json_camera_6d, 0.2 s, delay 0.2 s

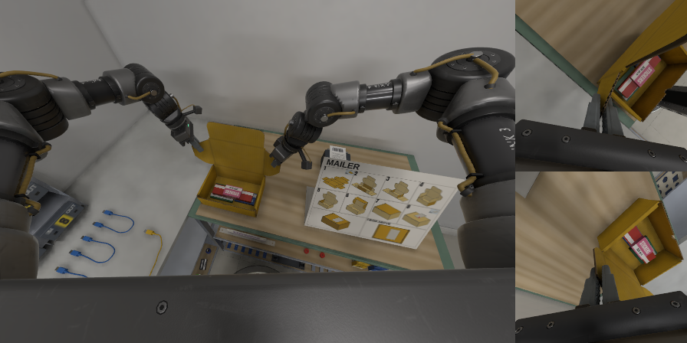R 68 -31 652, -30 43 85, -69 52 -50, 6. L -235 -96 699, 33 56 76, 27 72 -64, 6. Base. Head -1 54. Camera 715, 0 -58 -81
{"right": {"position": [0.068, -0.031, 0.652], "rotation": [0.663, 0.736, -0.140, -0.687, 0.523, -0.505], "gripper": 0.006}, "left": {"position": [-0.235, -0.096, 0.699], "rotation": [0.903, -0.421, -0.090, 0.270, 0.717, -0.643], "gripper": 0.006}, "base": [0.000, 0.000, 0.000], "head": [-0.020, 0.951]}

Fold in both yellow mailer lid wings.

{"right": {"position": [0.060, -0.027, 0.647], "rotation": [0.514, 0.826, -0.230, -0.824, 0.402, -0.399], "gripper": 0.007}, "left": {"position": [-0.230, -0.088, 0.692], "rotation": [0.830, -0.557, 0.030, 0.464, 0.660, -0.591], "gripper": 0.008}, "base": [0.000, 0.000, 0.000], "head": [-0.019, 0.951]}
